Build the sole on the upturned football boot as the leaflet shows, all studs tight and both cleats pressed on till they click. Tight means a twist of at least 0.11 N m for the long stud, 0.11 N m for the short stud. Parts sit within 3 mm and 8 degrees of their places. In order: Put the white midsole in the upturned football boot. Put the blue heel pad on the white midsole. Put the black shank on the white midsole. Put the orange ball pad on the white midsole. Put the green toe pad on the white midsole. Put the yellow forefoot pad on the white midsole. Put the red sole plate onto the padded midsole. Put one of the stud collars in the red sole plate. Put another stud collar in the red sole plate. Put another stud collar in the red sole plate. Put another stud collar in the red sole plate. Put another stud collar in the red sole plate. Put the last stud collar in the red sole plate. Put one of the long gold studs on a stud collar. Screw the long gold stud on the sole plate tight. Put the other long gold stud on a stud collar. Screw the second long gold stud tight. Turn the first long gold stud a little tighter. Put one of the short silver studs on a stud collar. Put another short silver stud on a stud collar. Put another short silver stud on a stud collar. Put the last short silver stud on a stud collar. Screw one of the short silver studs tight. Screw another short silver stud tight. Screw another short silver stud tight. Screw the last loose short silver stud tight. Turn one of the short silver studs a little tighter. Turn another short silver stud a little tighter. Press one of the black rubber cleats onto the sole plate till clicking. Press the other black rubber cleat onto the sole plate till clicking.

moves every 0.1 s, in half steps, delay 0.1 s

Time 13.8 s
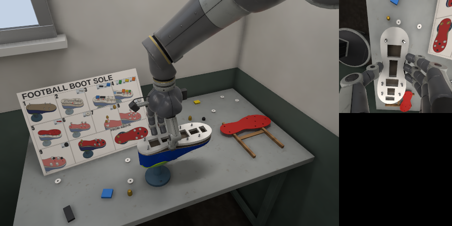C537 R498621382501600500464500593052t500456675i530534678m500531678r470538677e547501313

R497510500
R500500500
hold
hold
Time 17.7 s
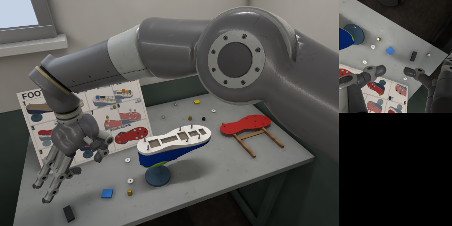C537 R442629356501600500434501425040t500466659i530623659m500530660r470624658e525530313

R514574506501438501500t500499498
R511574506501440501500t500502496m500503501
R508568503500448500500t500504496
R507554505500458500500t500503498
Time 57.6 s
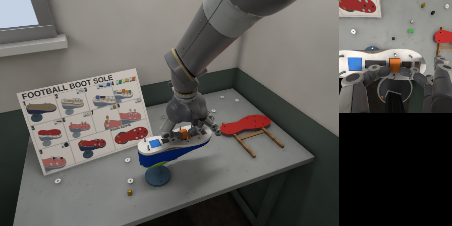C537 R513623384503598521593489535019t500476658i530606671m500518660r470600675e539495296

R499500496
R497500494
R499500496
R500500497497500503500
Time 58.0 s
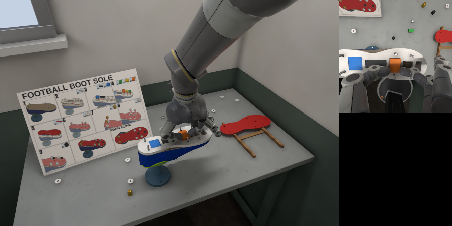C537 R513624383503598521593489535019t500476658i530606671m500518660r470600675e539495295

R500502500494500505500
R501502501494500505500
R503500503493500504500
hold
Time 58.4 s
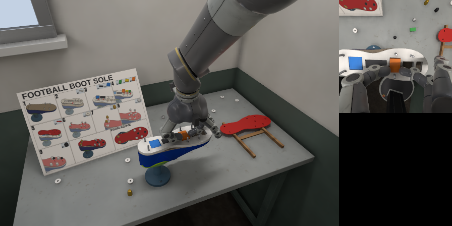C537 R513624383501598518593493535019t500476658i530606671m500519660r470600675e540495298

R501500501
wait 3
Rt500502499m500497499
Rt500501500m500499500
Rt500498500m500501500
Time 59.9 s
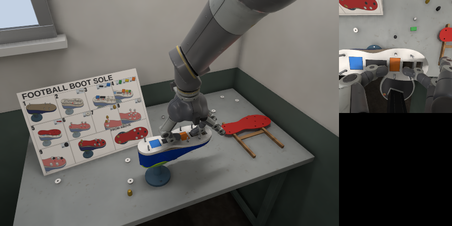C537 R513624383500599516593495535033t500471658i530617663m500527661r470616665e541495299

Ri500504497r500504496
Rt500501500r500505496
hold
hold
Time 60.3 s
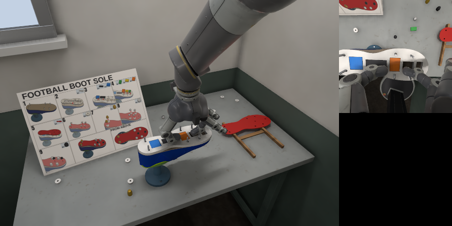C537 R513624383500599516593494535034t500470658i530625657m500527661r470621661e541495299

R500484503m500499499
R502468509500496500500t500504498i500499501m500493497r500499501
R507462534497478500500t500503500i500500499m500496500r500500499
R511466566496460498500t500504499i500499500m500494498r500499501
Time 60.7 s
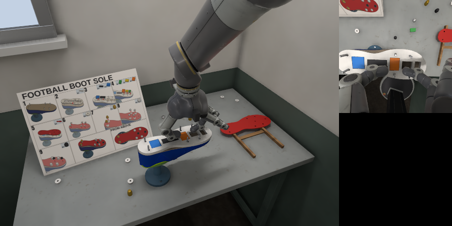C537 R513621384500599516593495536031t500471658i530624657m500526660r470625657e542494298

R514476590494448497500t500509497i500497503m500487495r500496504
R512486597493444495500t500499500i500503497m500499500r500501499
R515488597493442495500t500504499i500503498m500494499r500498502
R518490597495442494500t500498502i500504496m500507504r500503497
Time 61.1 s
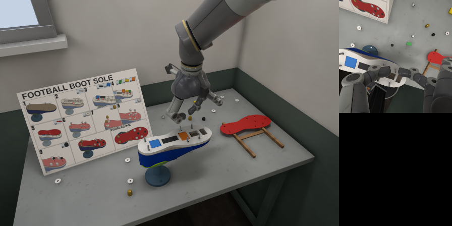C537 R515615398497599512577494563016t500477656i530620662m500516656r470623659e548500312

R518502594496442496500
R514522587496440496500i500502498r500501499
R512552570497440494500r500503497
R509578549500442494500
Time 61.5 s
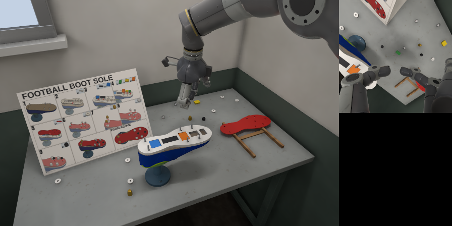C537 R518616421498600506536495593022t500476658i530624657m500521660r470622660e554516330

R505590520502442493500
R501592499502442493500
R501592489503442494500
R498590486503444494500
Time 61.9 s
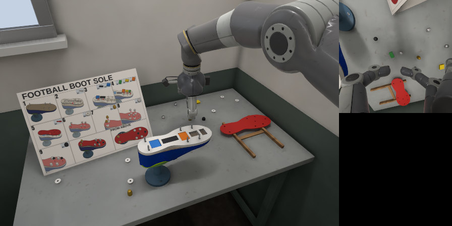C537 R520634427501600504492496600023t500476658i530624657m500522660r470622659e555532338

R498580486503452494500
R498566489503462494500
R499544493503476497500
R499526496503488500500
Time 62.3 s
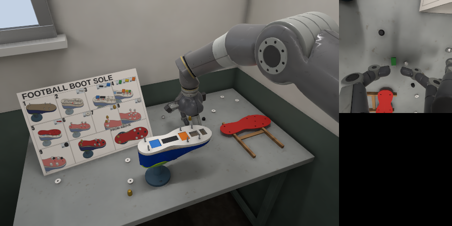C537 R520651425503600506459496591023t500476658i530624657m500522660r470622659e554538340

R500510497
R500502497500500500500
R500498500500500500500
hold
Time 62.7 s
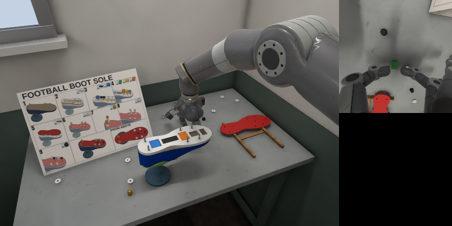C537 R520656424504600508451495587023t500476658i530624657m500522660r470622659e554539340

hold
R500510500502502496500
R501522501505502493500
R501530501503502492500
R504530502503502492500
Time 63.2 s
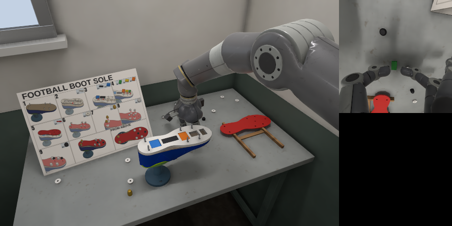C537 R520658424506599509451495587023t500476658i530624657m500522660r470622659e552541339

R503526500
R501518501
R501508501
hold
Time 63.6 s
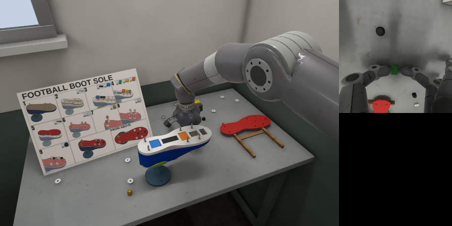C537 R520663424510599511452495587023t500476658i530624657m500522660r470622659e550546339

hold
hold
Rt500505500m500496500r500503497
R503500500t500506500m500495500
Rm500495500
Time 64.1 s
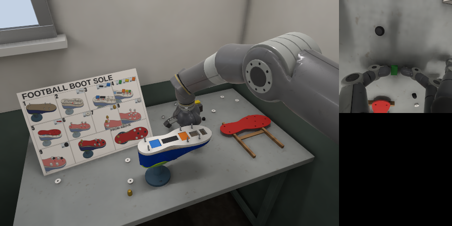C537 R520664424510599511452495587022t500476658i530624657m500522660r470622659e550546339

Rt500504500m500495500r500503497
Rt500503500m500495500
Rt500503500m500495500
Rt500499499i500499501m500498498r500503497
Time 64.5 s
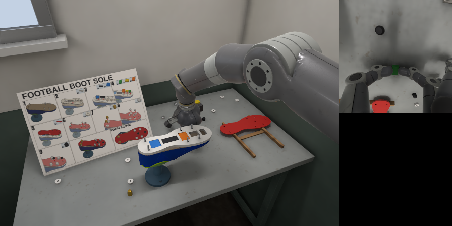C537 R521664424510599511452495587011t500482658i530624657m500516661r470621660e550545340

Rt500501498i500494505m500495497r500499500
Ri500493506r500497503
Rt500504498i500492506m500495498r500496503
Ri500492506r500497502
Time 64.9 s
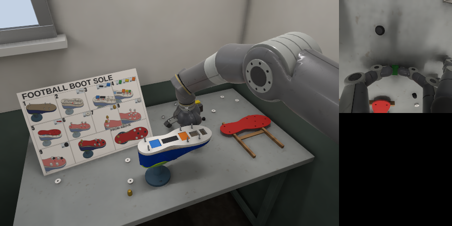C537 R521664424510599511452495587011t500481658i530619661m500515660r470617664e550545340

Ri500492506
Ri500492505r500495504
Ri500492505r500494504
Rt500503499i500492505r500496503
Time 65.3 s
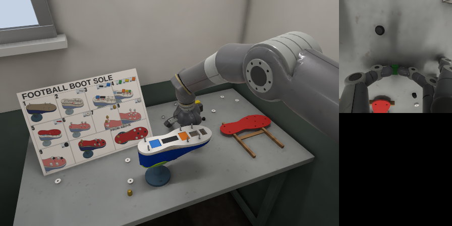C537 R521663424510599511452495587010t500482658i530612667m500515660r470614666e550545339

Ri500493504m500494498r500499500
Ri500492505r500497502
hold
Rt500504498i500492505m500494497r500493504
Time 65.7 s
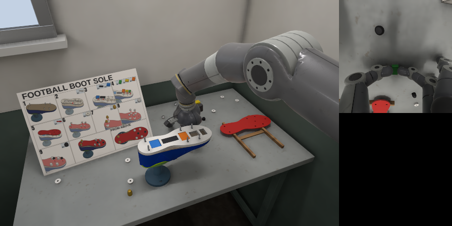C537 R521663425509599511452494587010t500482658i530609669m500514660r470609669e550545339

R501502499
R503492497
R503478497499504499500i500492505r500496502
R502458496500520500500i500492505r500496502
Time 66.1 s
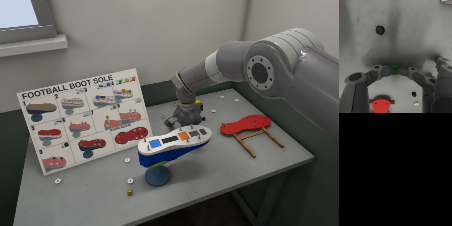C537 R521662424509599511452494588009t500482658i530604672m500514660r470602673e550544339

R502438493500536500500
R502422487501548501500i500497501r500497501
R502416485501556501500
R502412485501560501500r500497501
